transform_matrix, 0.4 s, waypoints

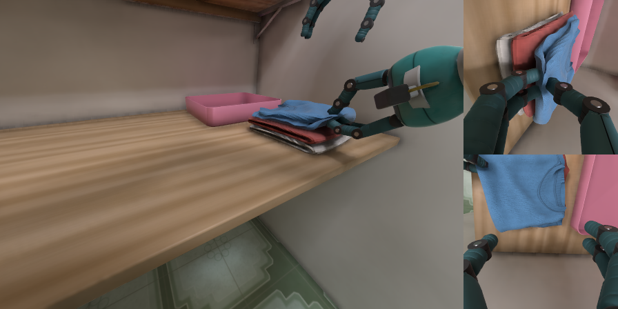R 652 -212 1033, 5 21 -98, 73 66 17, 106, tips 0 -62 146, 12 60 147, -12 61 147. L 492 -189 876, 80 30 -52, 46 25 85, 3, tips 0 14 146, 12 -7 148, -12 -6 147. Base. Head 2 28. Camera 189 3 954, 88 3 -47, 3 -100 0
right matrix: -0.684 0.728 0.047 0.652 0.720 0.663 0.206 -0.212 0.119 0.175 -0.977 1.033; gripper: 0.106; thumb: 0.000 -0.062 0.146; index: 0.012 0.060 0.147; middle: -0.012 0.061 0.147
left matrix: -0.385 0.462 0.799 0.492 0.921 0.254 0.297 -0.189 -0.066 0.850 -0.523 0.876; gripper: 0.003; thumb: 0.000 0.014 0.146; index: 0.012 -0.007 0.148; middle: -0.012 -0.006 0.147
base: 0.000 0.000 0.000
head: 0.034 0.489

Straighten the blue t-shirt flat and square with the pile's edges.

right matrix: -0.684 0.728 0.047 0.652 0.720 0.663 0.206 -0.212 0.118 0.174 -0.978 1.033; thumb: 0.000 -0.063 0.146; middle: -0.012 0.060 0.147
left matrix: -0.379 0.470 0.797 0.488 0.924 0.244 0.294 -0.182 -0.057 0.848 -0.527 0.876; gripper: 0.000; thumb: 0.000 -0.006 0.137; index: 0.012 0.011 0.140; middle: -0.012 0.008 0.140
head: 0.033 0.489
